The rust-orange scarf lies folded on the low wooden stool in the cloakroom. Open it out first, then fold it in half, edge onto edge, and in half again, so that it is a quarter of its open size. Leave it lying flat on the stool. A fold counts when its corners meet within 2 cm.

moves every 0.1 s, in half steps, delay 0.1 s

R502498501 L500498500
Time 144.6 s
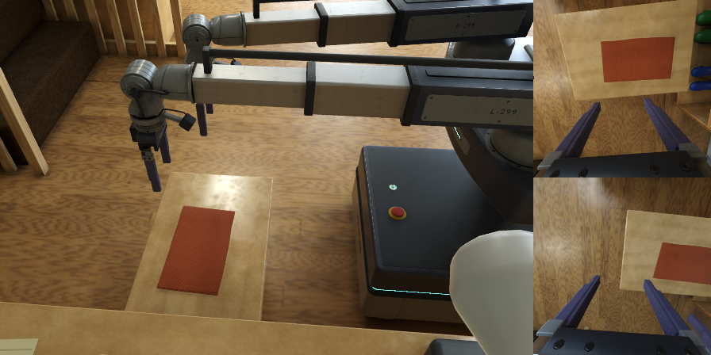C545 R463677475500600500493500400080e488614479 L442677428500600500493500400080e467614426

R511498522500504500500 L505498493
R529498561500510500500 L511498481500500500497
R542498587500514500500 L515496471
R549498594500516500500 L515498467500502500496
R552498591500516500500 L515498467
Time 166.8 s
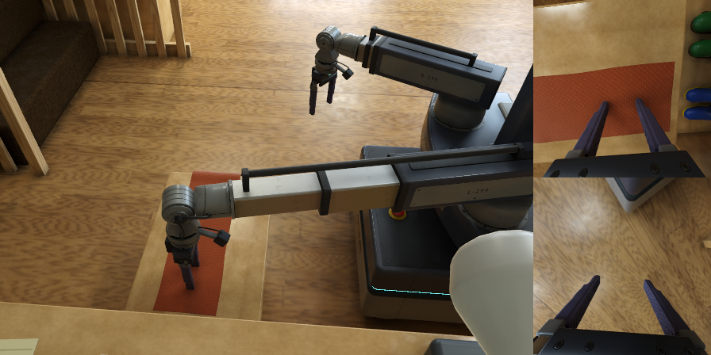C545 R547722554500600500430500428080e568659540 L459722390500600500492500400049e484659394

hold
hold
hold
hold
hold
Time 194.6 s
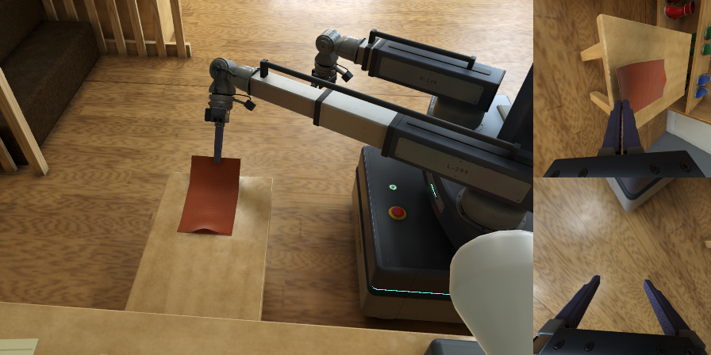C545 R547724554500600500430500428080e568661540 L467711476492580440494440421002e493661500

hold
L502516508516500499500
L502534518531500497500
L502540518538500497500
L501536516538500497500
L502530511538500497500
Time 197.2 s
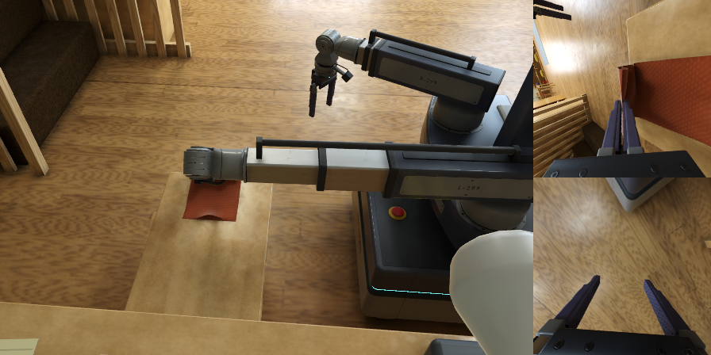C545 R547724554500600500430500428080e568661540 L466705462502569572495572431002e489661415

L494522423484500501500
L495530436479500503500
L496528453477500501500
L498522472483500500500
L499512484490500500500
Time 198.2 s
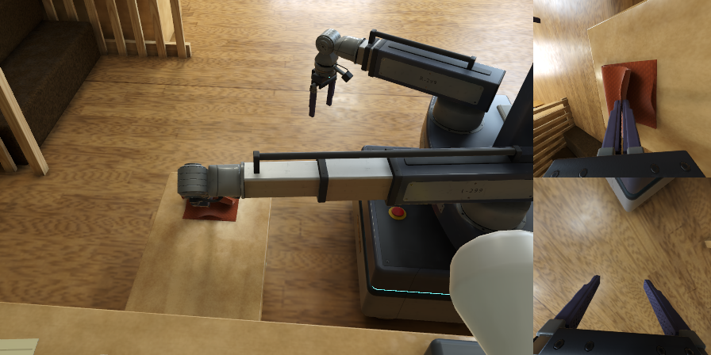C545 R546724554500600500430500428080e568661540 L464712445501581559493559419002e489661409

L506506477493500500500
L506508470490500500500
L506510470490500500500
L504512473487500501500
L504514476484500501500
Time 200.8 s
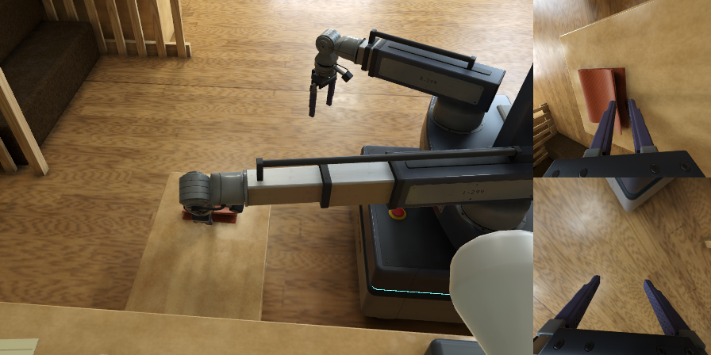C545 R546724554500600500430500428080e568661540 L465716431500588547493547412022e490661404

R500464500e500466500 L500462500e499466497
R500454500e500458500 L500454500e499458497
R500456500e500458500 L500456500e500458500
R500468500e500470500 L500468500e500470500
hold
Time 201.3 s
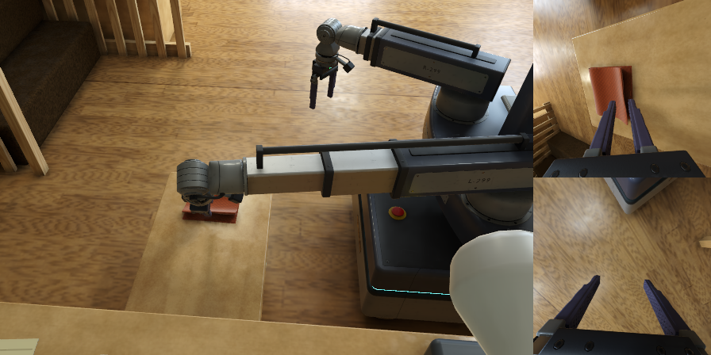C545 R546715554500600500430500428080e568653540 L465708431500588547493547412022e490653404

hold
hold
hold
L501510513487500501508
L502522528473502501517
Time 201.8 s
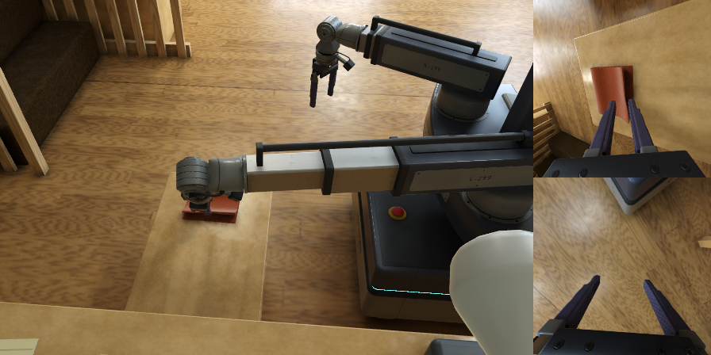C545 R546714554500600500430500428080e568651540 L465708432500590544493544411022e490651406

L503526538466502501500
L504522537466500501523
L502518536466500501500
L502514536466500501513
L502508536466500501500
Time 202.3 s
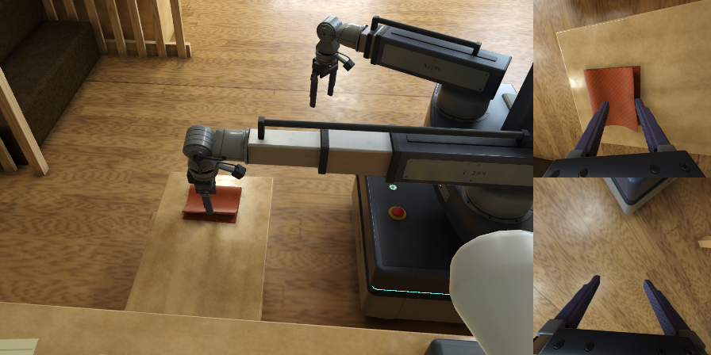C545 R546714554500600500430500428080e568651540 L466713440500598518492518402052e491651424

L504504534468500500500
L504500522480500501500
L502498508
hold
hold
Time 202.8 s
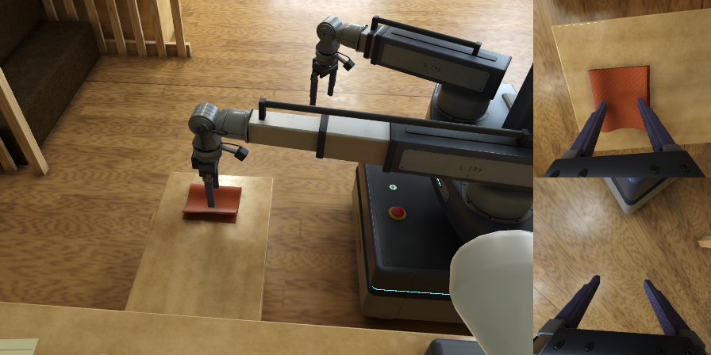C545 R546714554500600500430500428080e568651540 L467714446500600500492500400056e491651441

hold
R500500500 L500500500
L500502500
R500502500 L500502500
R500504500 L500504500
R501506498 L500506500
R501506498 L500506500
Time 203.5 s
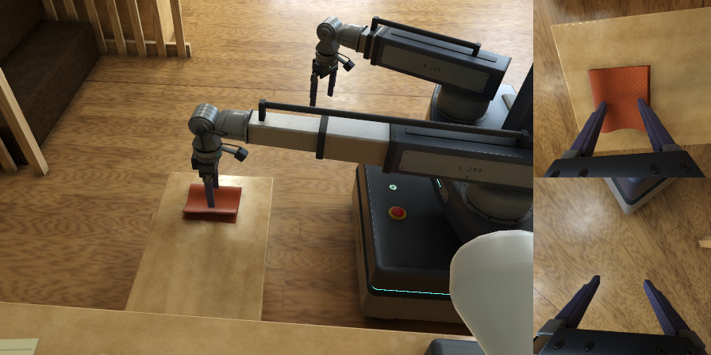C545 R546715554500600500430500428080e568653540 L466715446500600500492500400056e491653441

R500508500 L500508500
R500508500 L500508500
R500508500 L500508500
R500508500 L501508498
R500510500 L501510498
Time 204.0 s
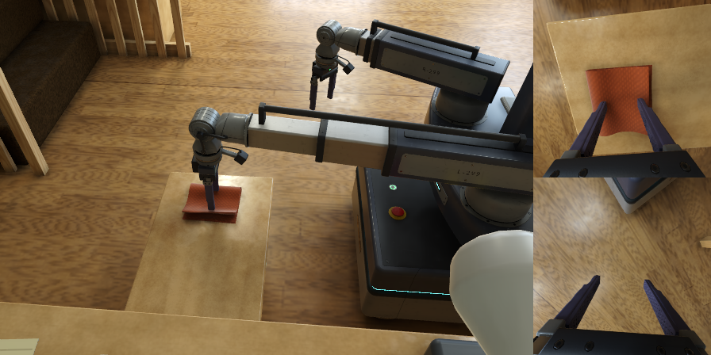C545 R547717554500600500430500428080e568654540 L466717446500600500492500400056e491654441

R500508500 L500508500
R500508500 L500508500
R500506500 L500506500
R500506500 L500506500
R500506500 L500506500
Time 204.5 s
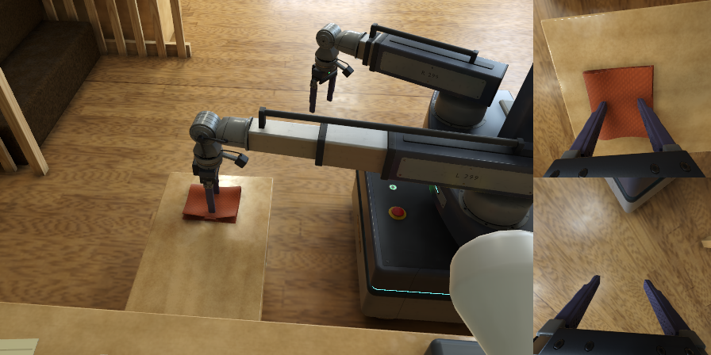C545 R546720554500600500430500428080e568657540 L467720446500600500492500400056e491657441

hold
R500496500 L500496500
hold
hold
hold
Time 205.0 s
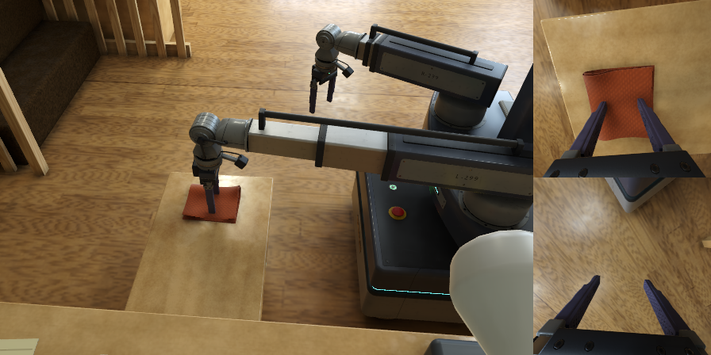C545 R546720554500600500430500428080e568657540 L467720446500600501492501400056e491657441

hold
R500494500 L500494500
R500482500e500484500 L500482500e499484502
R500466500e500468500 L500466500e500468500
R500456500e500458500 L500456500e500458500
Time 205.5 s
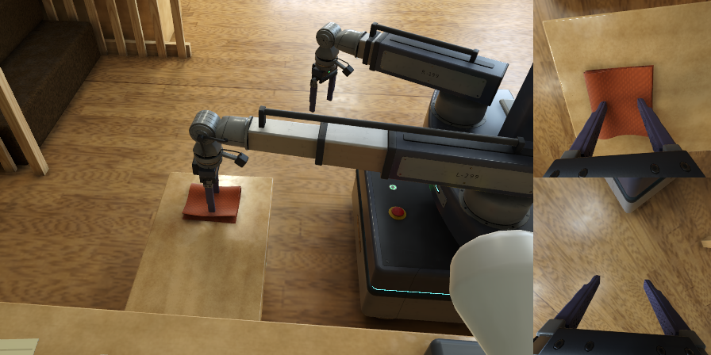C545 R546717554500600500430500428080e568654540 L467717446500600500492500400056e491654441

R500460500e500462500 L500460500e500462500
R500474500e500476500 L500474500e500476500
hold
hold
L501500498500502500503
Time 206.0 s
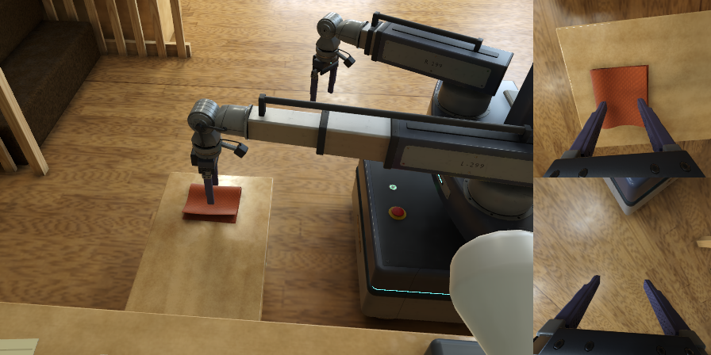C545 R546712554500600500430500428080e568649540 L466712446500600500492500400056e491649441

L501498496500516500500
L500498493500530500505
L498498492500536500500
L498498492500538500500
L498498492500538500500
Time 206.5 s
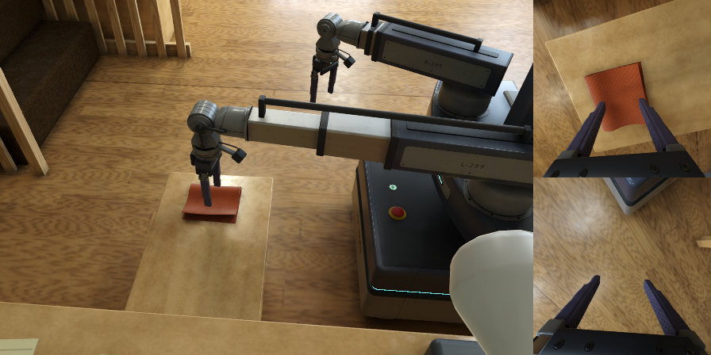C545 R546712554500600500430500428080e568649540 L466712445500600500472500404061e491649440

L500498490500538500504
L500498490500538500500
L500498490500538500500
L500498490500536500500
L500498490500536500504
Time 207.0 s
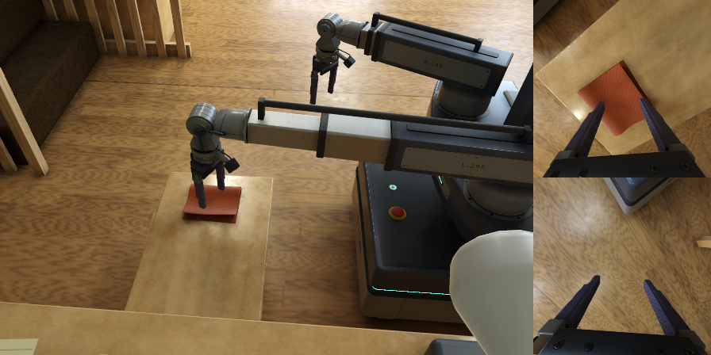C545 R546712554500600500430500428080e568649540 L466712442500600500438500421065e491649437

L498498492500538500500
L498498492500538500500
L498498492500538500500
L498498492500538500505
L498498492499538502500
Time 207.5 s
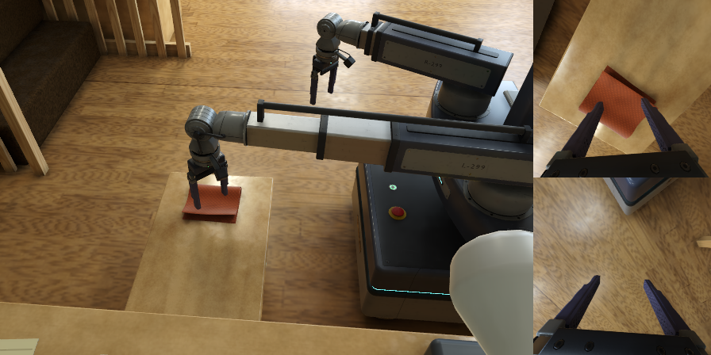C545 R546712554500600500430500428080e568649540 L466712440500600500416500446074e490649436

L500498490499536502500
L500498490500538500500
L500498490498538499504
L498498492500538500500
L500498490500538500500
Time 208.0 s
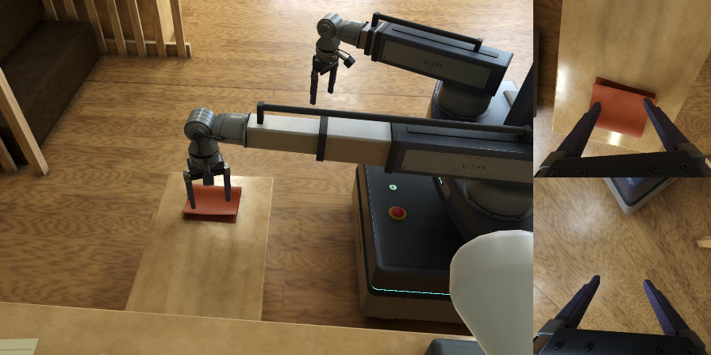C545 R546712554500600500430500428080e568649540 L466712438500600500402500478078e490649434

L500498490500536500500
L498498492500534500500
L499498494500522500500
hold
hold
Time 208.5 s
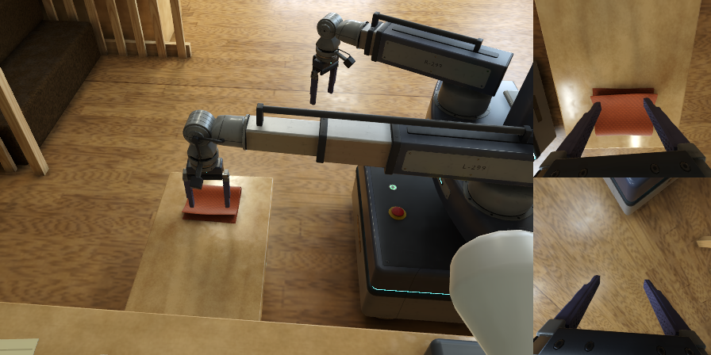C545 R546712554500600500430500428080e568649540 L465712436500600500400500501078e490649432

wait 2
R501500498 L500500500
R501502498 L500502500
R500502500 L500504500
R500504500 L500504500
R500504500 L500504500
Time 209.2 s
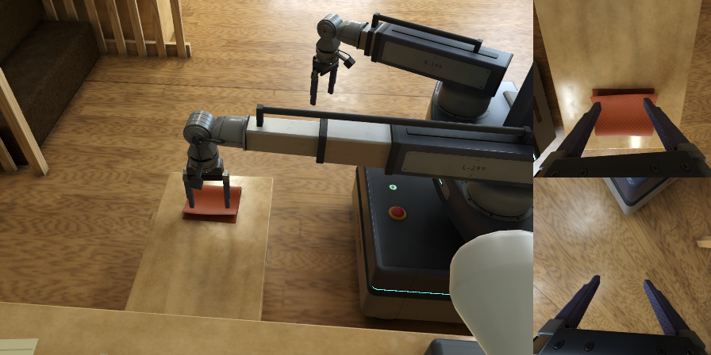C545 R546712554500600500430500428080e568650540 L465712436500600500400500501078e490650432

R500506500 L500506500
R500506500 L500506500
R500506500 L500508500
R500508500 L500508500
R500508500 L500508500
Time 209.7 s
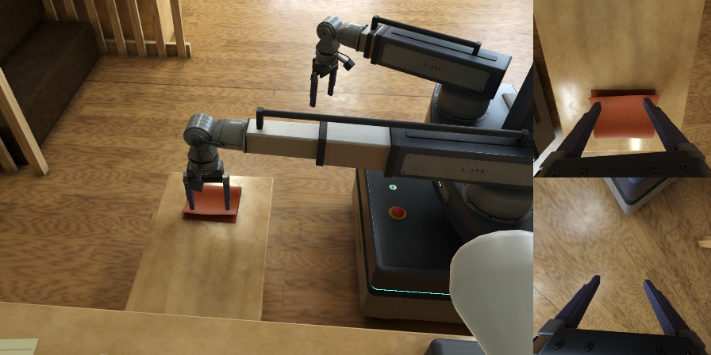C545 R546714554500600500430500428080e568652540 L465714436500600500400500501078e490652433

R500508500 L500508500
R500508500 L500508500
R500510500 L500510500
R500510500 L501510498
R500508500 L501508498
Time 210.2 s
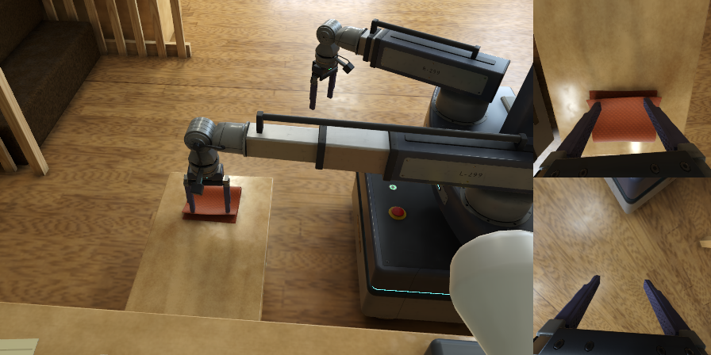C545 R546717554500600500430500428080e568655540 L465717436500600500400500501078e490655433

R501508498 L500508500
R501508498 L500508500
R500508500 L500508500
R500506500 L500506500
R500506500 L500506500
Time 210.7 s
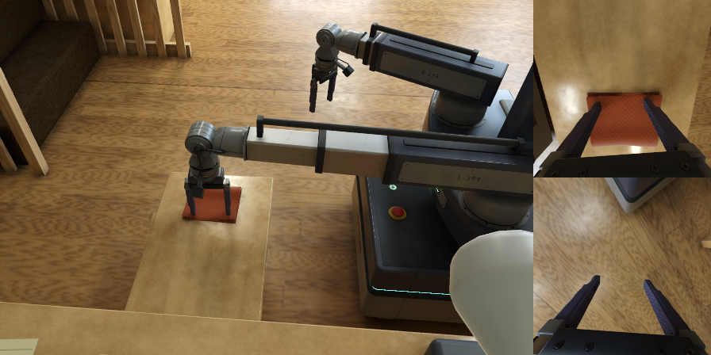C545 R546720554500600500430500428080e568657540 L465720436500600500400500501078e490657432

R500504500 L500504500
R500504500 L500504500
R500498500 L500498500
hold
hold
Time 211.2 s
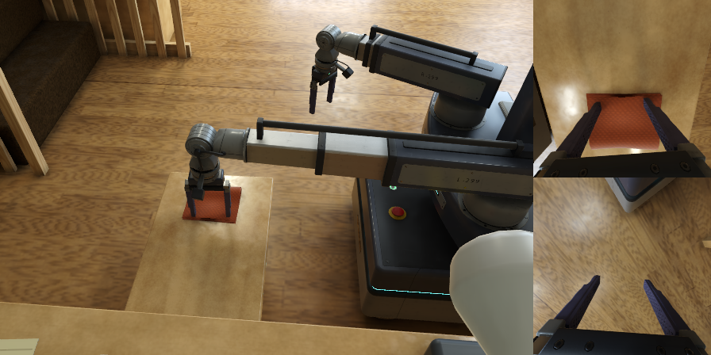C545 R546721554500600500430500428080e568658540 L465720436500600500400500501078e490658432

hold
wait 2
R500490500e500492500 L500490500e500492500
R500476500e500476500 L500476500e500476500
R500460500e500462500 L500460500e500462500
R500454500e500456500 L500454500e500456500
